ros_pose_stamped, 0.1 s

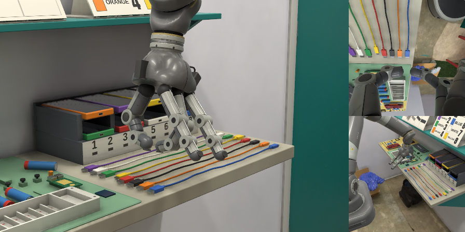R 512 420 79, -5 24 -97, -100 -6 4, 14, tips 0 -20 158, 30 125 157, 0 17 160, -30 122 159. Camera -204 1061 352, 70 -68 -22, -70 -72 -1
pose: {position: {x: 0.5116, y: 0.4200, z: 0.0788}, orientation: {x: -0.720, y: 0.683, z: 0.103, w: 0.069}}
gripper: {position: 0.0141}
thumb: {thumb_x: 0.0000, thumb_y: -0.0200, thumb_z: 0.1581}
index: {index_x: 0.0303, index_y: 0.1247, index_z: 0.1569}
middle: {middle_x: 0.0000, middle_y: 0.0174, middle_z: 0.1595}
ring: {ring_x: -0.0303, ring_y: 0.1220, ring_z: 0.1595}

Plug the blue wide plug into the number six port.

pose: {position: {x: 0.5109, y: 0.4194, z: 0.0639}, orientation: {x: -0.720, y: 0.683, z: 0.103, w: 0.071}}
gripper: {position: 0.0142}
thumb: {thumb_x: 0.0000, thumb_y: -0.0200, thumb_z: 0.1574}
middle: {middle_x: 0.0000, middle_y: 0.0177, middle_z: 0.1597}
ring: {ring_x: -0.0303, ring_y: 0.1260, ring_z: 0.1555}
